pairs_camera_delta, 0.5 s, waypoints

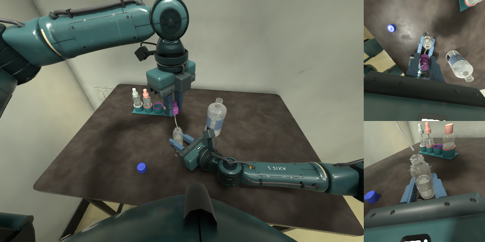R -17 64 512, -69 -34 64, 71 -50 50, 33. L -22 -34 395, 0 71 71, 70 -50 50, 22. Base. Head 5 45. Camera 441, 0 -71 -71

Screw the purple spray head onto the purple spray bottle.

R: position x=+0 y=+0 z=+0 grip=-33 | L: position x=+1 y=+5 z=+5 grip=-22
